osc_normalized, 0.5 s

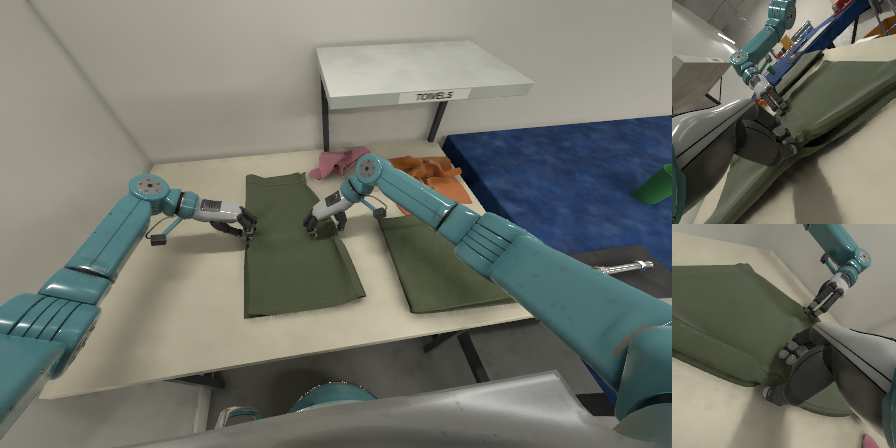R 535 -38 17, 0 7 -100, -1 100 7, 50, tips 15 14 124, 21 79 125, 4 79 125. L 536 169 44, 0 -31 -95, -2 95 -31, 0, tips 17 -42 123, 22 -54 125, 4 -50 123. Base. Head -8 52. Camera 143 -10 555, 61 -8 -79, -14 -99 0

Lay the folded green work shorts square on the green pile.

[0.003, 0.016, -0.009, 0.020, -0.005, 0.000, 0.61, 0.007, 0.118, -0.017, 0.000, -0.083, -0.007, 0.000, -0.051, -0.011, 0.000, 0.000, 0.000, 0.000, 0.000, 0.000, 1.00, 0.000, 0.000, 0.000, 0.000, 0.000, 0.000, 0.000, 0.000, 0.000, 0.000, 0.000, 0.000, 0.000, 0.000]
